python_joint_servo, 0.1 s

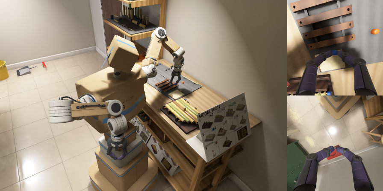R joints 144 35 -121 122 -75 36 125, 322 -279 172, -3 -7 -100, 71 70 -7, 3, tips 0 -10 146, 0 10 146. L joints 33 139 -70 124 -49 18 -20, 64 592 75, -6 3 -100, 34 94 0, 11, tips 0 14 145, 0 -14 146. Torso joints 406. Base. Camera 816 -631 1010, -54 59 -60, 74 68 1
right.servo_j([2.513, 0.613, -2.111, 2.128, -1.303, 0.630, 2.175])
right.gripper.move(0.003)
right.move_thumb(0.000, -0.010, 0.146)
right.move_index(0.000, 0.010, 0.146)
left.servo_j([0.577, 2.428, -1.220, 2.168, -0.848, 0.319, -0.341])
left.gripper.move(0.011)
left.move_thumb(0.000, 0.014, 0.145)
left.move_index(0.000, -0.014, 0.146)
torso.move(0.406)
base.move(0.000, 0.000, 0.000)

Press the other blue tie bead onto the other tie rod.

left.servo_j([0.571, 2.450, -1.199, 2.165, -0.858, 0.352, -0.346])
left.gripper.move(0.000)
left.move_thumb(0.000, 0.003, 0.141)
left.move_index(0.000, 0.001, 0.140)
